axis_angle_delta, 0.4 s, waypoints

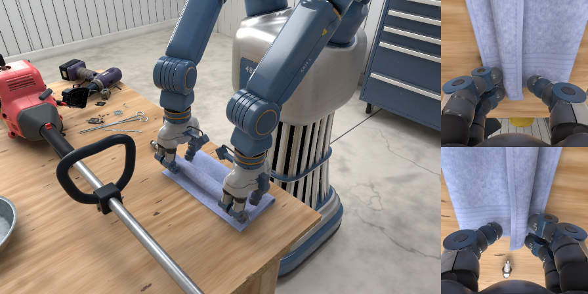R 563 97 36, 1 0 -100, 100 5 1, 29, tips 0 -26 116, 15 25 117, -16 25 117. L 553 310 36, 0 0 -100, -100 -4 0, 28, tips 0 27 116, 15 -24 117, -15 -24 117. Camera 939 651 556, -54 -60 -59, -74 67 1

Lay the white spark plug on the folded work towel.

right position: -0.1 0.0 0.9; gripper: 3.4; thumb: 0.0 -0.3 0.0; index: 0.0 0.3 0.0; middle: 0.0 0.3 0.0
left position: 0.0 0.1 0.9; gripper: 3.4; thumb: 0.0 0.2 0.0; index: 0.0 -0.3 0.0; middle: 0.0 -0.3 0.0
